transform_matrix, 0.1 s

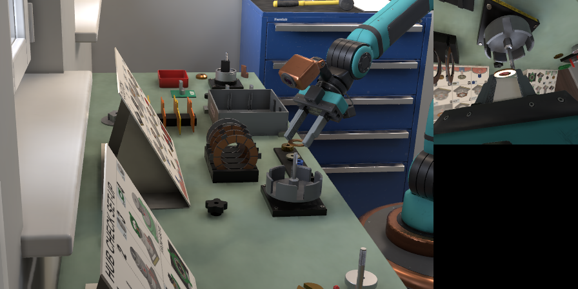R 487 491 145, 47 54 -70, -75 66 0, 43. Base. Camera 531 2014 676, 8 -94 -34, -99 -10 3
matrix: -0.459 -0.754 0.470 0.487 -0.527 0.657 0.539 0.491 -0.716 0.000 -0.699 0.145; gripper: 0.043
base: 0.000 0.000 0.000

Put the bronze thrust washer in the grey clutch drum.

matrix: -0.443 -0.771 0.458 0.491 -0.534 0.637 0.556 0.522 -0.720 0.001 -0.694 0.142; gripper: 0.033
